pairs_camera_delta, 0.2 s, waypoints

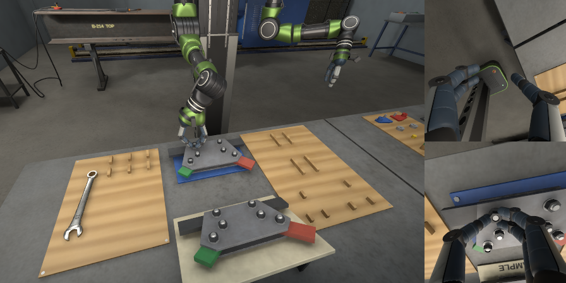R -67 9 750, 2 81 59, 98 -13 15, 8, tips 0 -14 143, 12 13 145, -12 9 144. L 577 -294 981, -4 77 64, -30 60 -74, 55, tips 0 37 146, 12 -35 146, -12 -36 146. Base. Camera 537, 4 -77 -63

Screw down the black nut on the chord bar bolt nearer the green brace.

R: position x=+0 y=-2 z=+0 rotation rx=-0.6 ry=+30.2 rz=+22.3 grip=-8 thumb thumb_x=+0 thumb_y=+30 thumb_z=-17 index index_x=+0 index_y=-26 index_z=-13 middle middle_x=+0 middle_y=-18 middle_z=-9 | L: position x=+0 y=+0 z=+1 rotation rx=-0.1 ry=+0.0 rz=+0.0 grip=+1 index index_x=+0 index_y=+0 index_z=+0 middle middle_x=+0 middle_y=+0 middle_z=+0 | base forward=+0 left=+0 turn_left=+0.0
